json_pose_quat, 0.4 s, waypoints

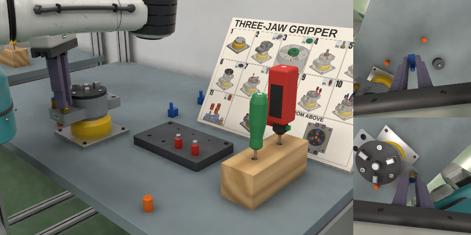R 258 42 114, 0 -1 -100, -66 -75 1, 16. L 302 298 148, 2 1 -100, 59 81 2, 17. Base. Camera 53 -853 414, 46 81 -37, 86 -50 -3
{"right": {"position": [0.258, 0.042, 0.114], "rotation": [0.006, 0.935, -0.355, 0.004], "gripper": 0.016}, "left": {"position": [0.302, 0.298, 0.148], "rotation": [0.008, 0.310, 0.951, 0.006], "gripper": 0.017}, "base": [0.000, 0.000, 0.000]}

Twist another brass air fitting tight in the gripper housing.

{"right": {"rotation": [0.007, 0.781, -0.624, 0.004], "gripper": 0.010}, "left": {"gripper": 0.000}}
